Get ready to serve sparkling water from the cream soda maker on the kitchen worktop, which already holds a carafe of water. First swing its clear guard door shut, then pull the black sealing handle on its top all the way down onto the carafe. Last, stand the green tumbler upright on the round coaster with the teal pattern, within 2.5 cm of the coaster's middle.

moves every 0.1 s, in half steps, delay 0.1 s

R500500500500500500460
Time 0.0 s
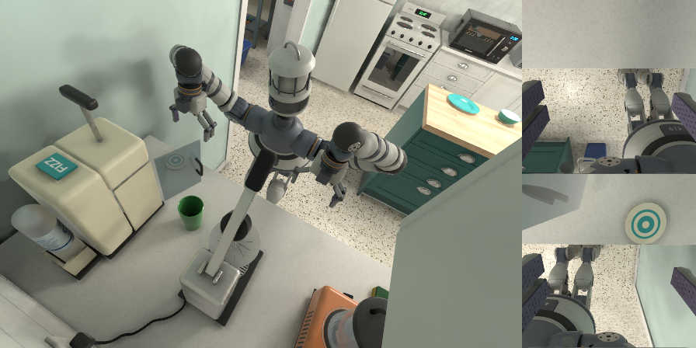C551 R467638405500600500411500546120e452613462 L565638354500600500411500546120e621613374

R503500499500500500460
R507500497499500502460
R515500495500500504500
R522498492501500506460
R533498490500500507460
R540496486499500509460e520488480
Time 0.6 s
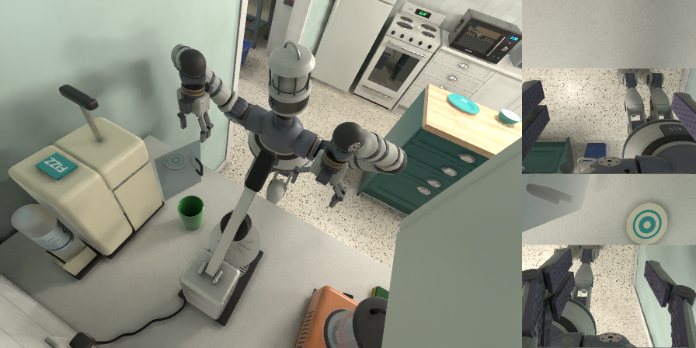C551 R469638404498600500411498546071e453612461 L565638354500600500411500546120e621613374

R545496482500500512460e525486473
R548496477499500513463e531484467
R551496473499500516500e538480467
R550496470499500516500
R545494467498500518500
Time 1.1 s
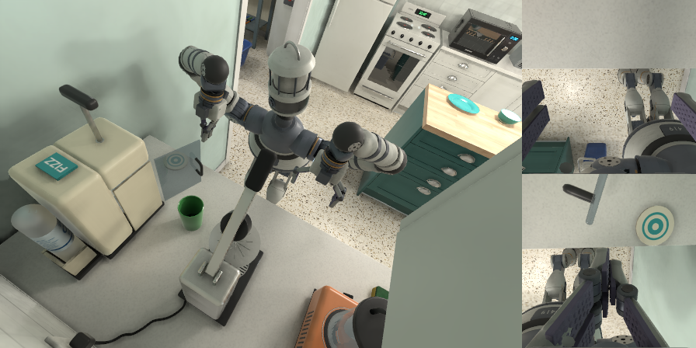C551 R479637399488599500412489546000e460608455 L565638354500600500411500546120e621613374

R536494463498500518500
R527494462498500518500
R516494460498500518500
R506496458498498518500
R496496459499498521500
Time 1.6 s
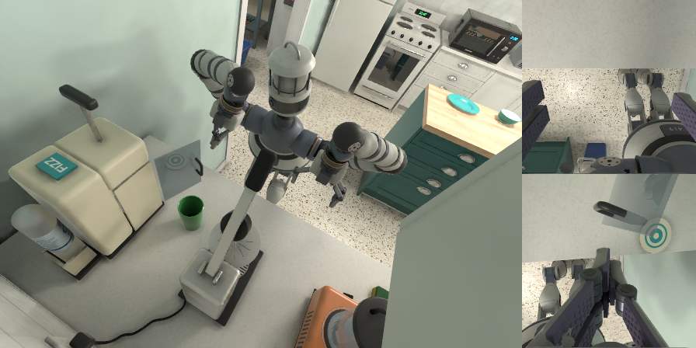C551 R487636391473596499414477546000e471604446 L565638354500600500411500546120e621613374

R486498460498500518500
R476498460498500518500e520508470
R469498463497500515500
R465498466497500515500
R465498470499500513500
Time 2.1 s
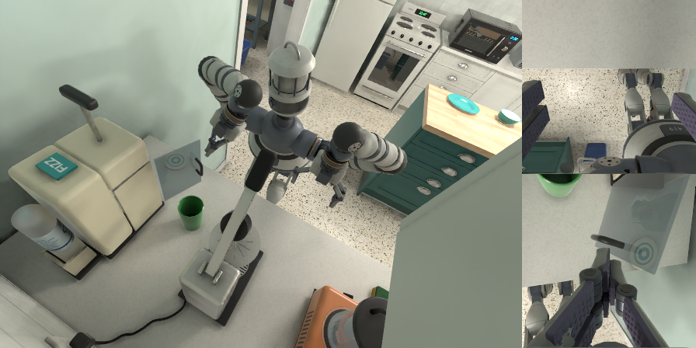C551 R484635381460592499418465546000e478605439 L565638354500600500411500546120e621614374

R466498476498500511500
R471500482
R480500487500498504500
hold
R497500498
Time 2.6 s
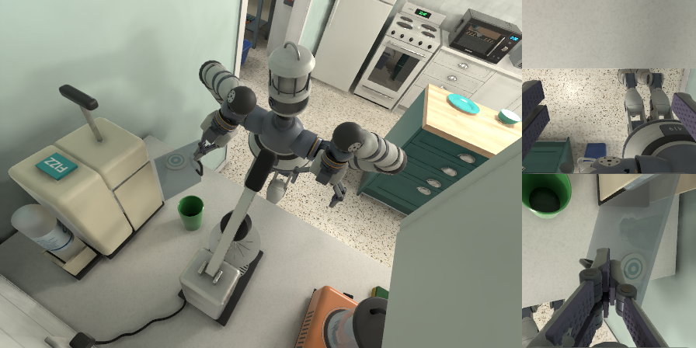C551 R477635376454589498421460546000e479606436 L565638354500600500411500546120e621614374

R498500499499500502500
hold
R500500500
hold
R499500502
R498500503
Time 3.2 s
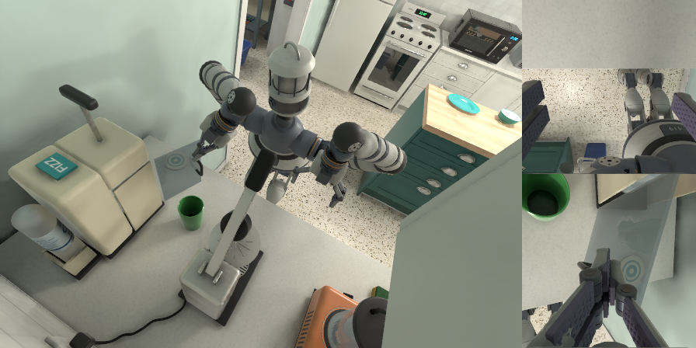C551 R476635376453588498421459546000e479606436 L565638354500600500411500546120e621614374

R497500505
R497500508
R496500509497500501500
R493500510
R490500512
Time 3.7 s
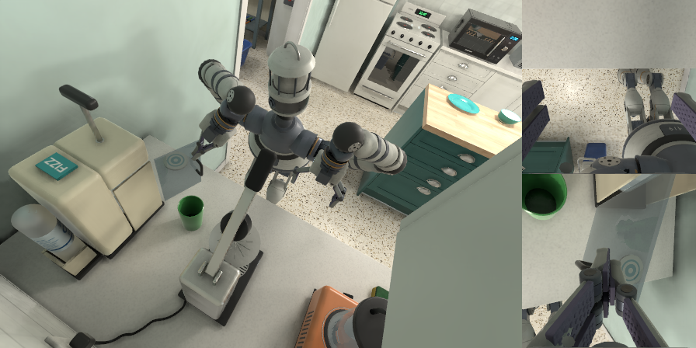C551 R476635377453588497421459546000e478606437 L565638354500600500411500546120e621614374

R489500514
R487500516499500502500
R485500519
R481500521498500503500e474500521
R479500522496500502500
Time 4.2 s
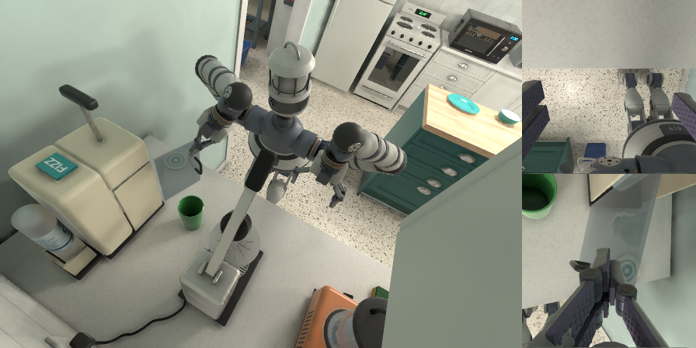C551 R473635380452588496422459547000e475605442 L565638354500600500411500546120e621614374

R476500523496498502500
R473500523496498502500
R470500524495498504500e467506529
R469500523493500503500e465512525
R468500520493500503500e465514525
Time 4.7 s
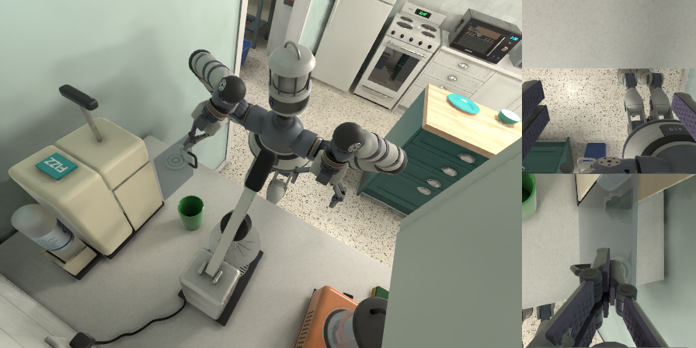C551 R467635386450586492422459547000e468605448 L565638354500600500411500546120e621613374

R468500517493498503500e468512524
R466500516492498505500e469512525
R465502513493498503500e469514525
R462502511493498503500e470514524
R461498508493498503500e472514525
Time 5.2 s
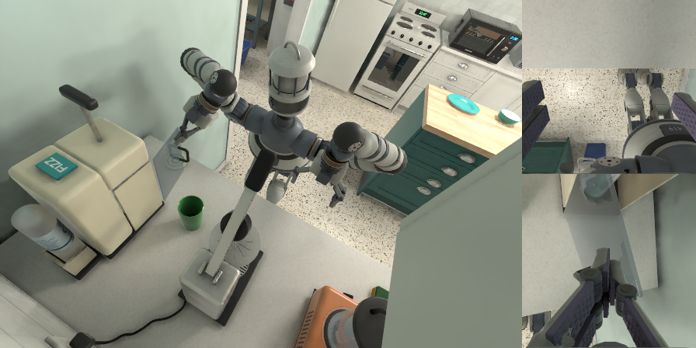C551 R459635390448584486423460549000e460608454 L565638354500600500411500546120e621614374

R460500507491498503500e473516523
R459502504491498503500
R458502502491498503500
R460500500492498502500
R462500497492498502500
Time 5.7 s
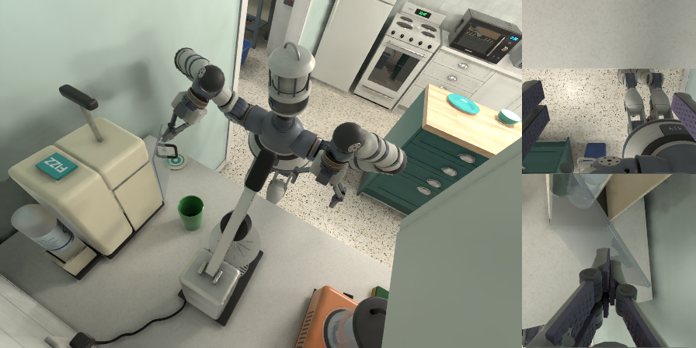C551 R450636391446582479422461550000e454612460 L565638354500600500411500546120e621614374

R463500495492498502500
R465500492492498502500
R467500493492498502500
R470500490492498502500e481518507
R472500489492498502500e479522503
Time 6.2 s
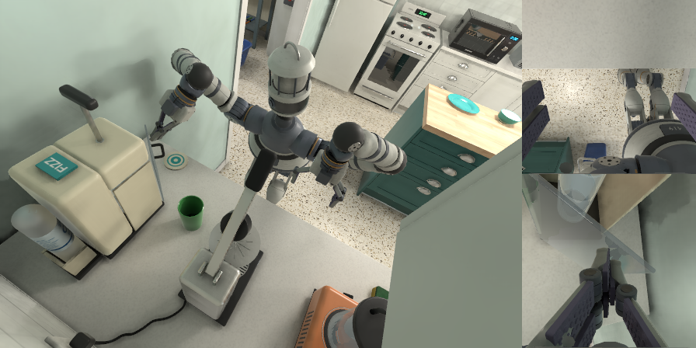C551 R441636390446580473422464551000e450615464 L565638354500600500411500546120e621614374

R475500486492498502500e479522499
R475500486492498502500e483520501
R480500487493498500500
R480502487493498500500
R482500488493498500500
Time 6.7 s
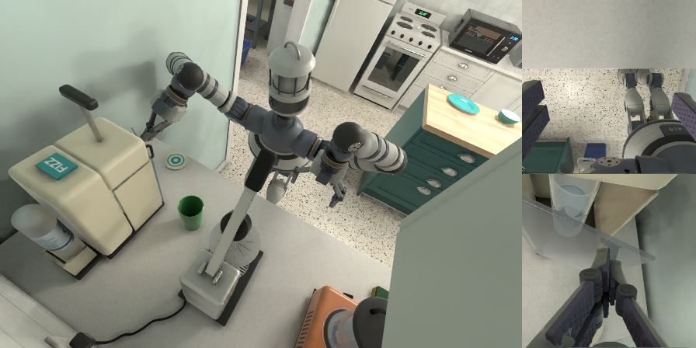C551 R436636387446577467421467552000e446619464 L565638354500600500411500546120e621613374

R483500489
R488500490496498500500
R489500491
R491500492496498500500
R492500495
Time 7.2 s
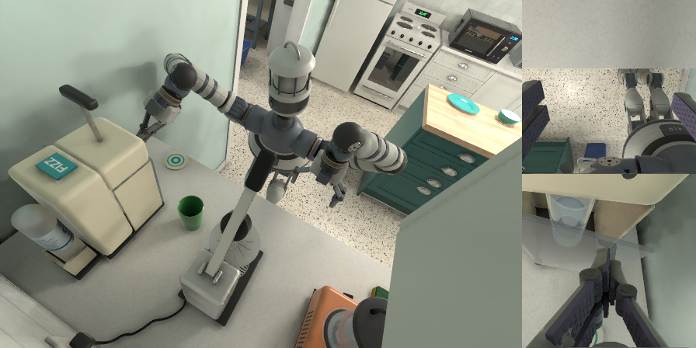C551 R432636385446576463421469552000e445620464 L565638354500600500411500546120e621613374

R495500497497500501500
R497500498
hold
hold
hold
R499502497
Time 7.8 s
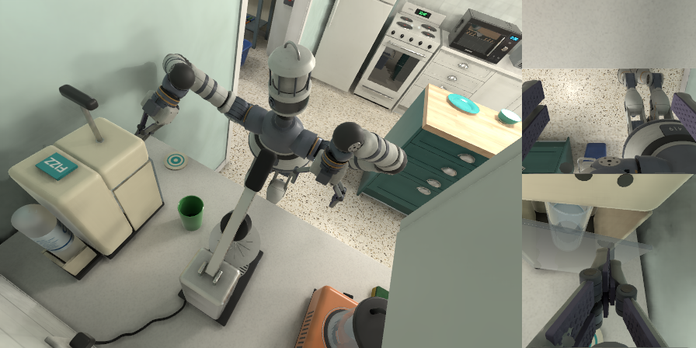C551 R431636384446575462421470553000e444621464 L565638354500600500411500546120e621613374

R498502496
R495500492
R495500492
R495500492
R497500493
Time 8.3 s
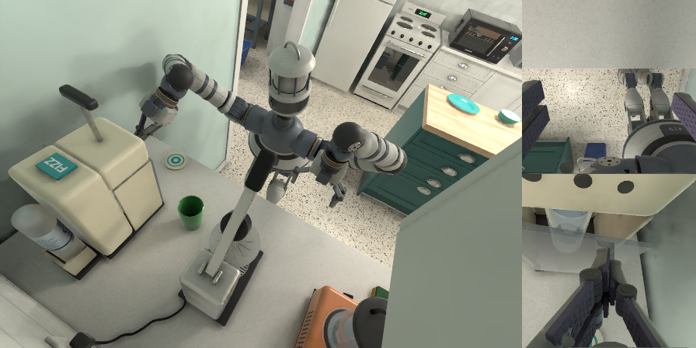C551 R430636382446575462420470553000e445621463 L565638354500600500411500546120e621613374

R496500495
R496498495
R496500495
R497500493
hold
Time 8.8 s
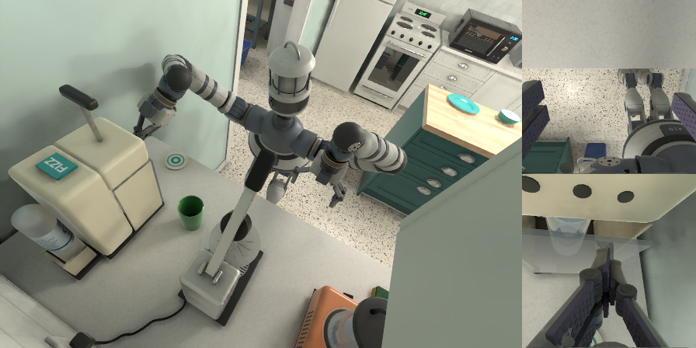C551 R429636381446575462420470552000e445621462 L565638354500600500411500546120e621613374

R498500496
hold
R498500496
hold
R498500496
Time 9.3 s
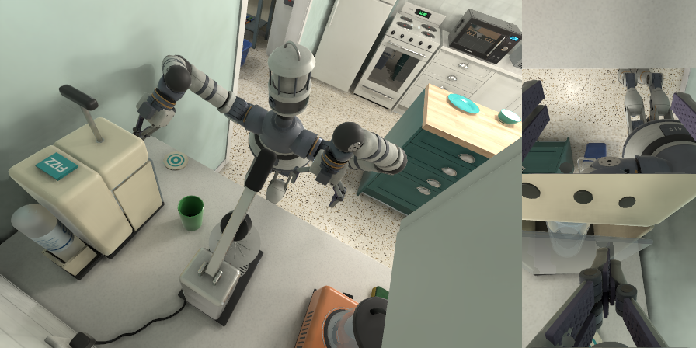C551 R429636380446575462421470553000e445621462 L565638354500600500411500546120e621613374

hold
R497500498
R498500496
hold
R498500496
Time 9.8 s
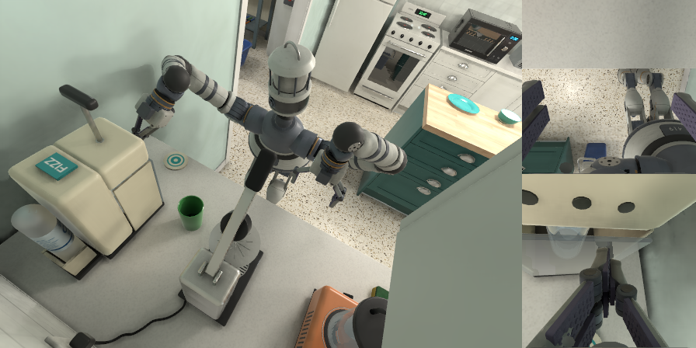C551 R428636380446575462421470553000e445621461 L565638354500600500411500546120e621613374

hold
R497500498
R498500496
R496500495
R500500500
hold
R500500500
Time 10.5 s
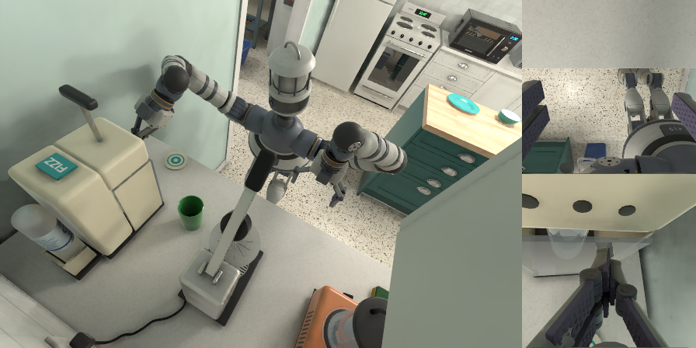C551 R428636379446576462420470552000e445621461 L565638355500600500411500546120e621613374

hold
hold
hold
R500500500
R502498501
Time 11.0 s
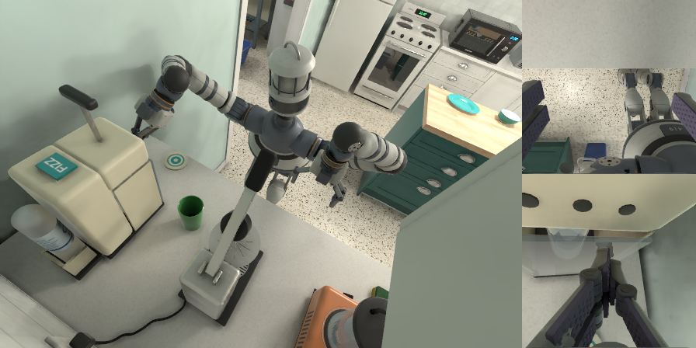C551 R428636379446575462420470552000e445621461 L565638354500600500411500546120e621613374

R506496506497500501500
R509494508e494506506
R511490512494498501500e490510508
R511484512493498500500e492510509
R514478511492498502500e496504514
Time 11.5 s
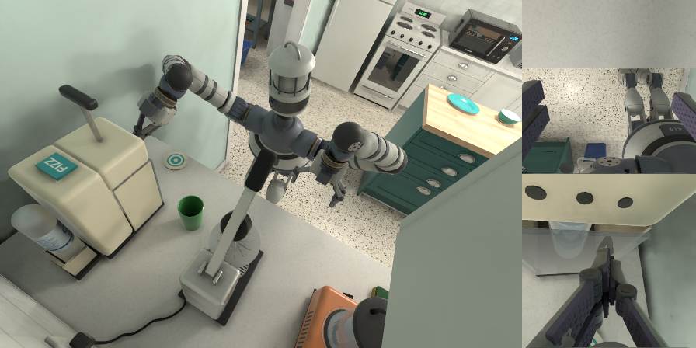C551 R430634381446574460420471553000e444621462 L565638354500600500411500546120e621613374

R517470514490498501500e497500515
R520462513487496501500e497500515
R518454512484496502514e495504511
R516446508482494502510e499502509
R516434505481494504535e500498507
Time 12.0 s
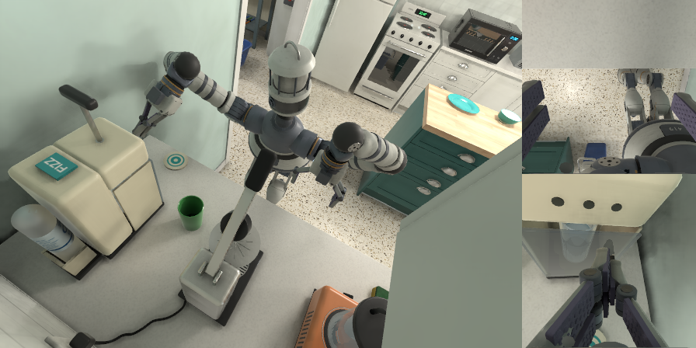C551 R434626384446569451419475553000e443622465 L565638354500600500411500546120e621613374

R515428503478494505500e504494505
R514420500475494505540e504492500
R510420492473494504540e506494494
R506416487473492504540e506496487
R502416482472492506540e506496487
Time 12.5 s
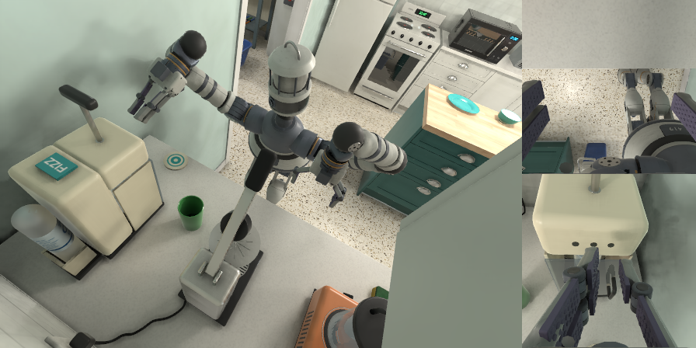C551 R437608384447556436417482553032e444621466 L565638354500600500411500546120e621613374

R499416480471492505540e506494487
R495420475470494507540e504498483
R492428471471494505540e501502479
R487436468472494506538e501504484
R486442467472492506500e499504490
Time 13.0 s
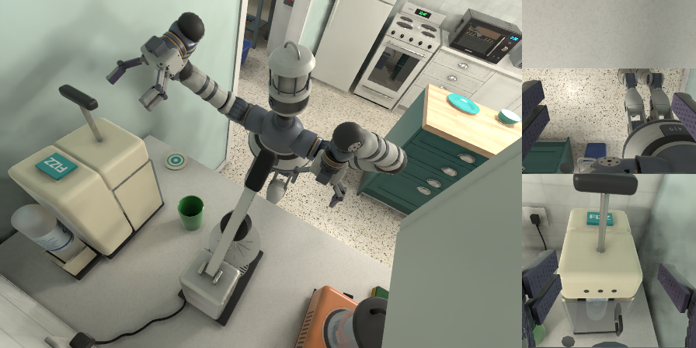C551 R436590379450539423415491551102e446620462 L565638354500600500411500546120e621613374

R484450466474494507500e498506492
R484458466475494505500e497508491
R483468468478496505500
R483476470481494504500
R485482476483496504500
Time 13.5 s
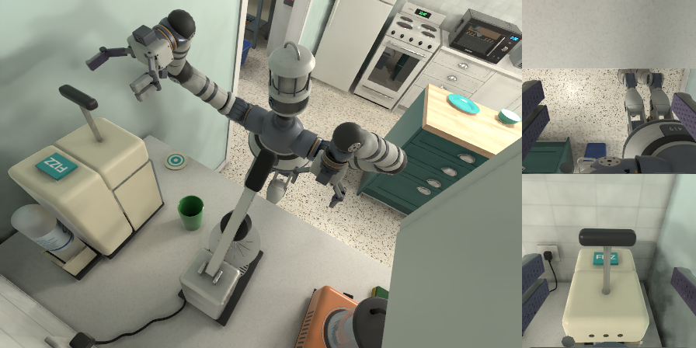C551 R432580371452522415412497548120e446620459 L565638354500600500411500546120e621614374

R487488480486496503500
R491494485491498503500
R492496490493498503500
R496498495
hold
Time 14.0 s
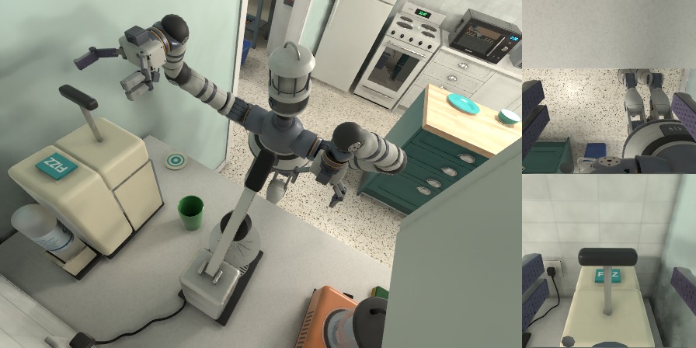C551 R430577367454514412411499546120e445622458 L565638354500600500411500546120e621614374

hold
R499502497
R497502493
R493504486
R490504479
R487506472
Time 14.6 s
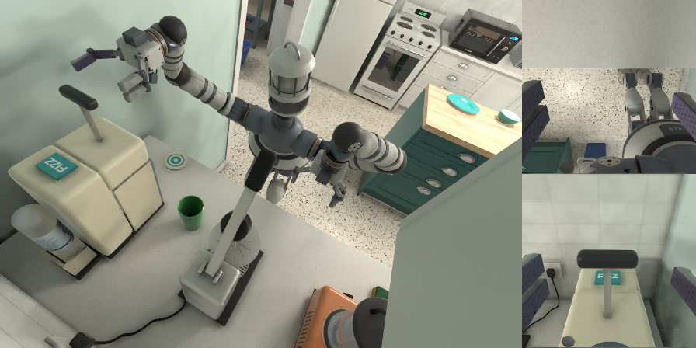C551 R429578366454514412411500546120e445622457 L565638354500600500411500546120e621614374

R485508469
R484508466
R482508465
R481508464
R482508465e507506471
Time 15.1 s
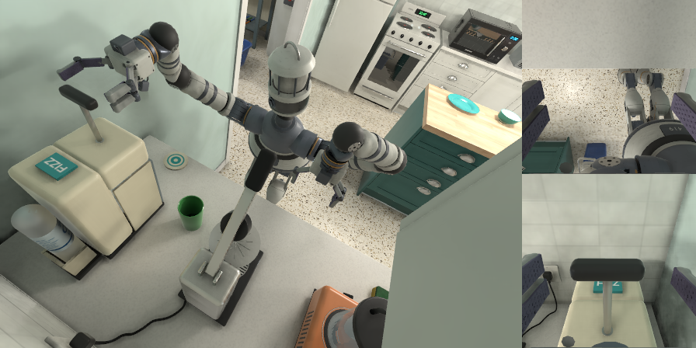C551 R425579358455514412411500546120e446622453 L565638354500600500411500546120e621614374

R483506470
R487506475
R489502484
R495502490
hold
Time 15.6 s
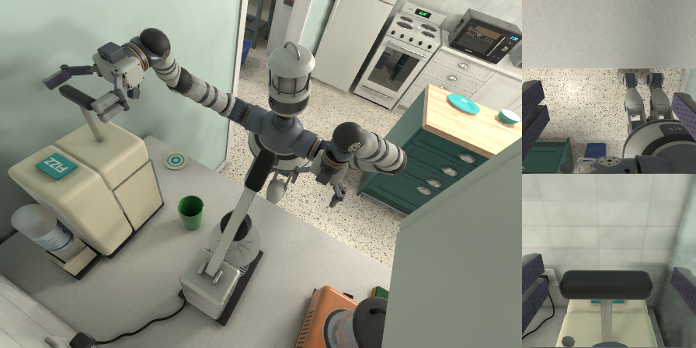C551 R422581352455514412411499546120e448623448 L565638354500600500411500546120e621614374

R499500497
hold
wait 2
R502502504500500500482
R505504508500500500470
R505504510
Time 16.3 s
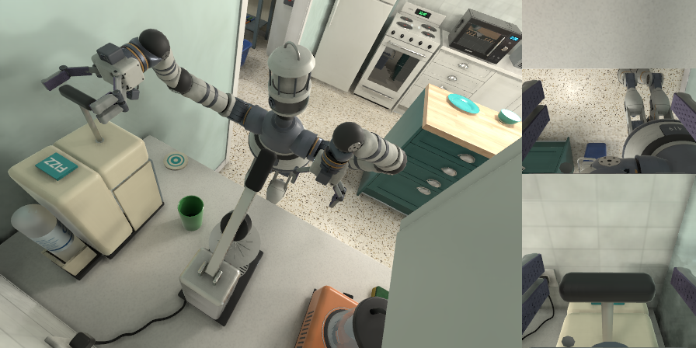C551 R422581351454514412411499546120e448623447 L565638354500600500411500546120e621614374

R506504509
hold
hold
hold
R500500500500500500479
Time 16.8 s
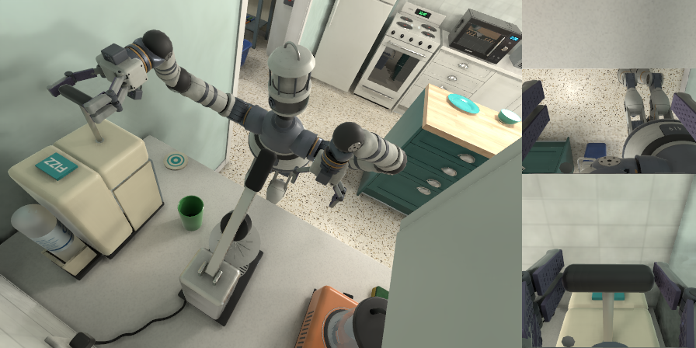C551 R423582353454514412411499546090e447624449 L565638354500600500411500546120e621614374

hold
hold
hold
hold
hold
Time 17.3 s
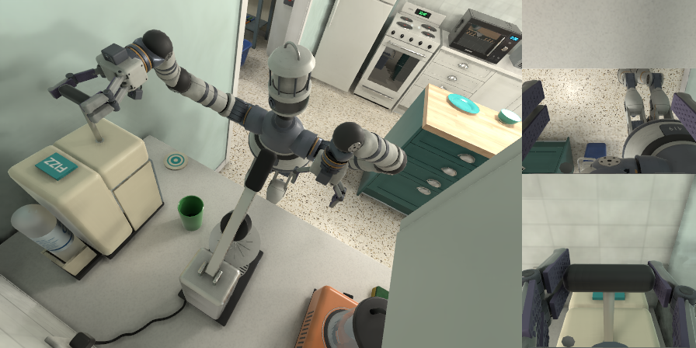C551 R423582353455514412411499546078e447624449 L565638354500600500411500546120e621614374

hold
R499504502
R500506500
R500508500
R500510500
R500512500
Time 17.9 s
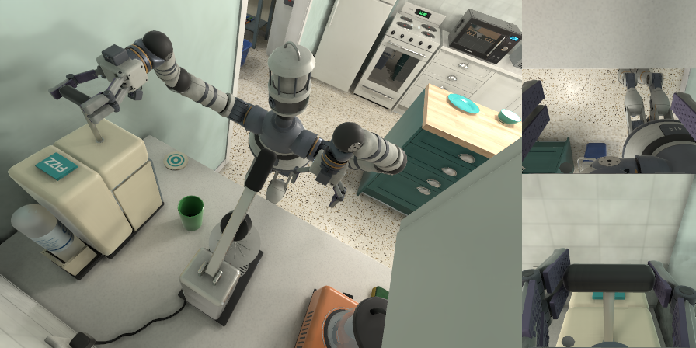C551 R423582353454514412411499546078e446624449 L565638354500600500411500546120e621614374

R500514500
R500516500
R498516499
R498516499
R498516499
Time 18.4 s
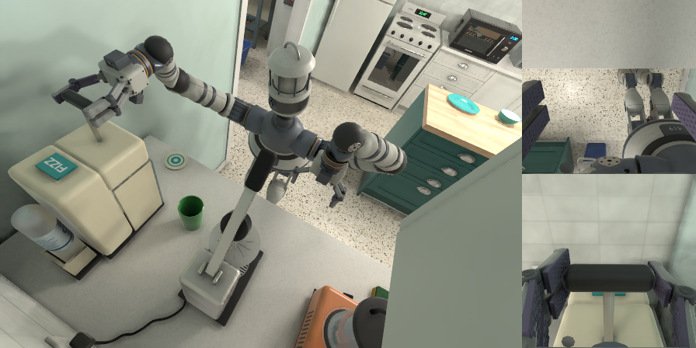C551 R423585353454513412411499546078e445626450 L565638354500600500411500546120e621614374

R498518499
R500518500
R500518500
R500518500
R500516500
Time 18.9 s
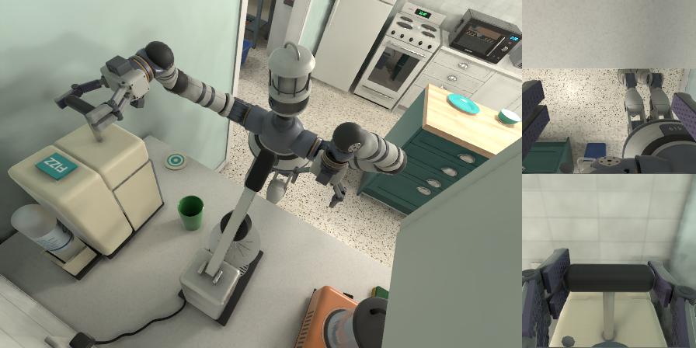C551 R423588353454513412411499546078e443627452 L565638354500600500411500546120e621614374

R500516500
R500516500
R500518500
R499518502
R499518502
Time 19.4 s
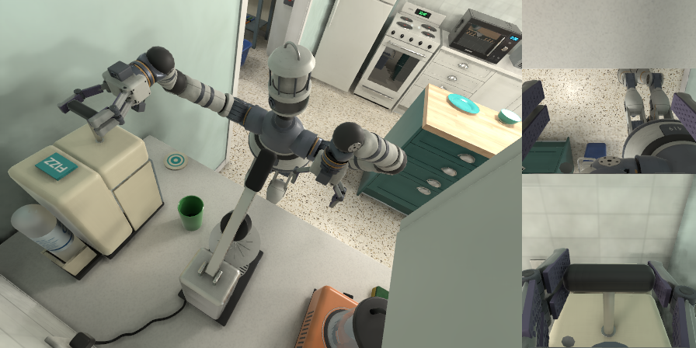C551 R423591353454513412411499546078e442629453 L565638354500600500411500546120e621614374

R499518502
R499516502
R499516502e494510494
R499514502e495510497
R499512502
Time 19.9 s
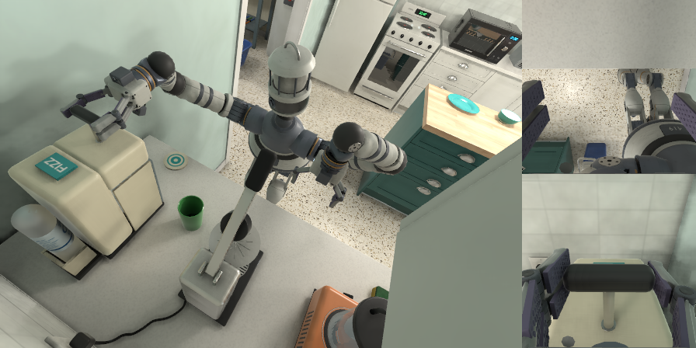C551 R423594353454513412411499546078e440631454 L565638354500600500411500546120e621614374

R499510502
R500510500
R500510500
R500510500
R500510500
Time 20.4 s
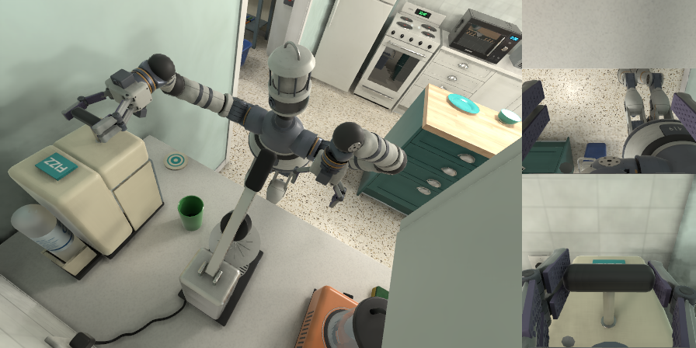C551 R423595353454513412411499546078e440632454 L565638354500600500411500546120e621614374

R500510500
R500510500
R500510500
R500510500
R499510502
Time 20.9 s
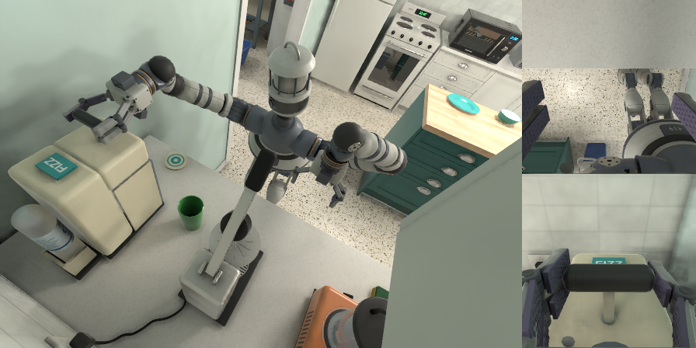C551 R423597353454513412411499546078e439633454 L565638354500600500411500546120e621614374

R497510501
R497510501
R498510499
R498510499
R498510499
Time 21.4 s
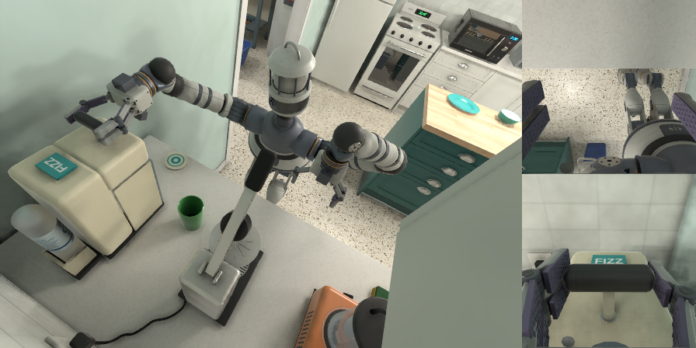C551 R423598353454513412411499546078e439633455 L565638354500600500411500546120e621614374

R500510500
R500510500
R500510500
R500510500
R498510499
